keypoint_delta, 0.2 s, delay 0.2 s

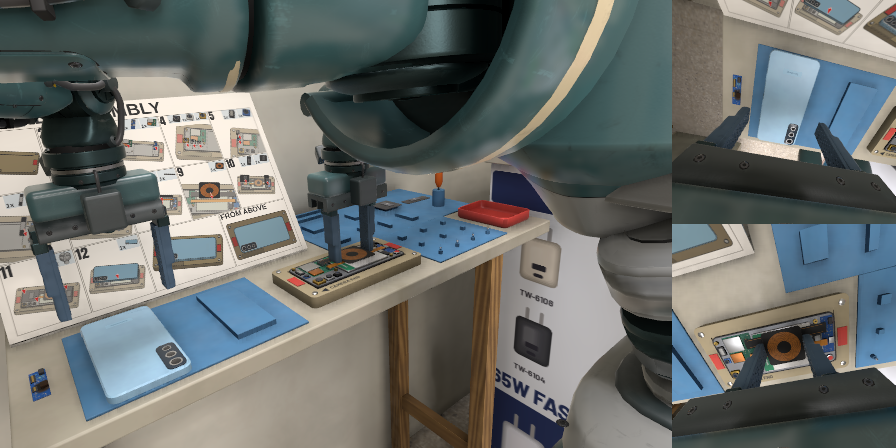R 8 240 608, 0 100 0, 79 0 61, 51. L -244 197 414, 0 100 0, 80 0 61, 92. Base. Camera 271, -2 31 95, 100 6 0

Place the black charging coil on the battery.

R500500500488500491512500509
